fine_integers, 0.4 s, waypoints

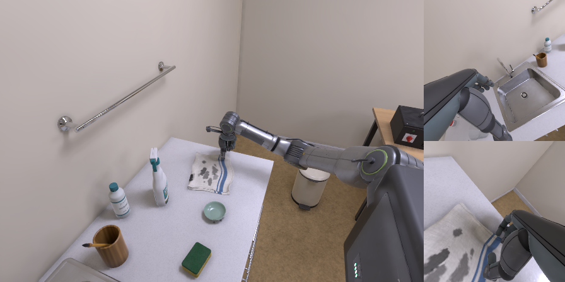R 634 -623 28, -6 31 -95, 33 -89 -31, 28, tips 20 24 128, 20 87 130, 8 52 89, -12 48 79, -25 46 71. L 443 405 512, 0 0 -100, -100 0 0, 114, tips 18 13 147, 25 -124 148, 5 -124 149, -15 -125 145, -33 -123 122. Camera 334 266 822, 30 -75 -59, -93 -37 -1
63439,-62278,2784,-27809,-4806,26,2773,1958,2391,12805,1963,8728,12970,767,5160,8864,-1174,4767,7869,-2521,4627,7061,44322,40539,51174,22207,-22214,-34,11420,1790,1259,14701,2509,-12408,14843,476,-12449,14910,-1493,-12510,14472,-3343,-12295,12239

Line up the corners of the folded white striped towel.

63704,-65188,3094,-28697,-4622,-233,2764,1907,2429,12765,1917,8781,13012,768,5161,8874,-1183,4822,7824,-2492,4623,7053,44307,40517,51189,22211,-22219,-25,11420,1790,1258,14702,2510,-12407,14843,476,-12448,14911,-1493,-12510,14472,-3343,-12295,12239
